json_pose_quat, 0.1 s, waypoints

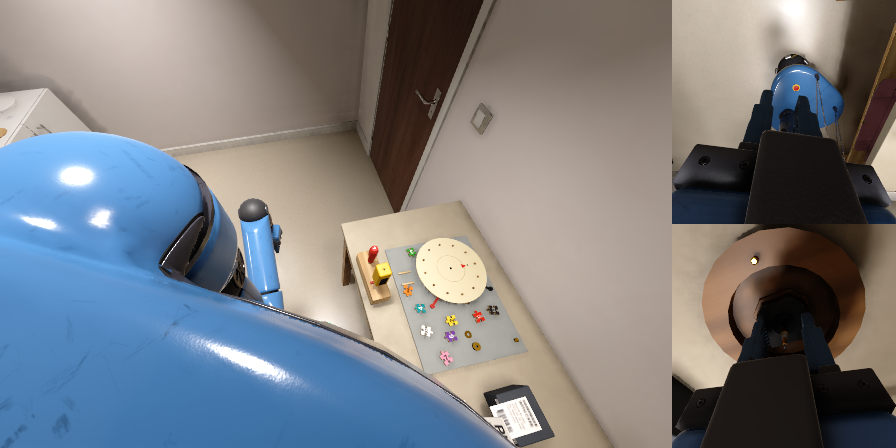R 114 -721 42, 0 0 -100, -83 -56 0, 39. L 288 415 174, 0 0 -100, 51 -86 -1, 26. Base. Camera 89 34 938, 45 27 -85, 52 -86 0
{"right": {"position": [0.114, -0.721, 0.042], "rotation": [0.000, -0.883, 0.469, 0.000], "gripper": 0.039}, "left": {"position": [0.288, 0.415, 0.174], "rotation": [0.002, -0.964, -0.265, 0.001], "gripper": 0.026}, "base": [0.000, 0.000, 0.000]}

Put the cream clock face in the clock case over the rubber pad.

{"right": {"position": [0.113, -0.721, 0.109], "rotation": [-0.001, -0.883, 0.469, 0.000]}, "left": {"position": [0.347, 0.368, 0.157], "rotation": [0.000, -0.981, -0.193, 0.001]}, "base": [0.000, 0.001, 0.000]}
